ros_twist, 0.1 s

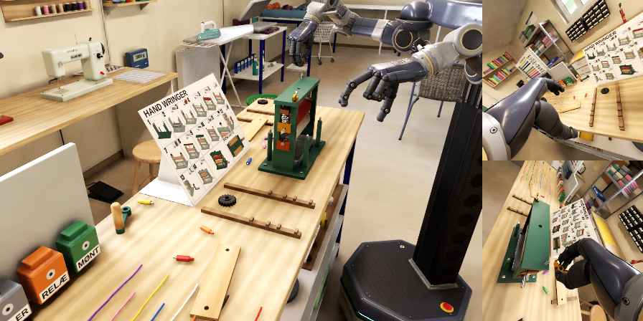R 498 -171 299, 2 3 -100, 82 57 3, 9, tips 15 34 124, 24 59 125, 6 57 125, -10 43 56, -22 41 51. L 490 362 316, 42 0 -91, -91 0 -42, 86, tips 15 4 124, 24 -97 125, 6 -98 126, -10 -40 66, -21 -39 59. Base. Camera 847 1120 600, -9 -88 -47, -99 11 0

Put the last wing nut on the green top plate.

right_twist: {linear: {x: 0.003, y: 0.089, z: -0.028}, angular: {x: -0.01, y: -0.06, z: -0.27}}
right_gripper: {position: 0.000}
right_thumb: {thumb_x: 0.000, thumb_y: 0.000, thumb_z: 0.000}
right_index: {index_x: 0.000, index_y: 0.000, index_z: 0.000}
right_middle: {middle_x: 0.000, middle_y: 0.000, middle_z: 0.000}
right_ring: {ring_x: 0.000, ring_y: 0.000, ring_z: 0.000}
right_little: {little_x: 0.000, little_y: 0.000, little_z: 0.000}
left_twist: {linear: {x: 0.000, y: 0.000, z: 0.000}, angular: {x: 0.00, y: 0.00, z: 0.00}}
left_gripper: {position: 0.086}
left_thumb: {thumb_x: 0.000, thumb_y: 0.000, thumb_z: 0.000}
left_index: {index_x: 0.000, index_y: 0.000, index_z: 0.000}
left_middle: {middle_x: 0.000, middle_y: 0.000, middle_z: 0.000}
left_ring: {ring_x: 0.000, ring_y: 0.000, ring_z: 0.000}
left_little: {little_x: 0.000, little_y: 0.000, little_z: 0.000}
cmd_vel: {linear: {x: 0.000, y: 0.000}, angular: {z: 0.00}}
